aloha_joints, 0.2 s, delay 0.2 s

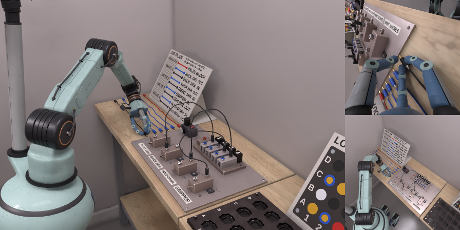R joints -36 52 79 -35 88 -24, 413 164 13, -17 -76 -63, 13 62 -78, 15, tips 0 -19 146, 13 7 149, -13 6 148. Torso joints 255. Camera -279 -1015 755, 53 73 -44, 81 -59 -2
[-0.624, 0.902, 1.374, -0.610, 1.530, -0.417, 0.11, 0.000, -0.019, 0.146, 0.013, 0.007, 0.149, -0.013, 0.006, 0.148, 0.255]

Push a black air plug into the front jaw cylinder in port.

[-0.626, 0.876, 1.380, -0.609, 1.547, -0.427, 0.00, 0.000, -0.019, 0.146, 0.008, 0.006, 0.147, -0.009, 0.005, 0.146, 0.255]
